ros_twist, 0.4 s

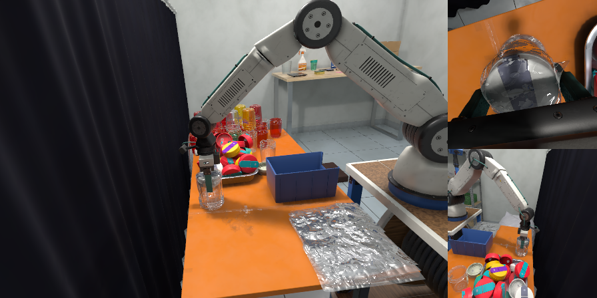R 860 -251 98, 0 0 -100, -4 -100 0, 84. Camera 833 556 564, -4 -92 -39, -99 8 -8

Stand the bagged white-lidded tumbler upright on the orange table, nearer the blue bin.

twist: {linear: {x: -0.070, y: 0.093, z: 0.070}, angular: {x: 0.00, y: 0.00, z: 0.00}}
gripper: {position: 0.080}
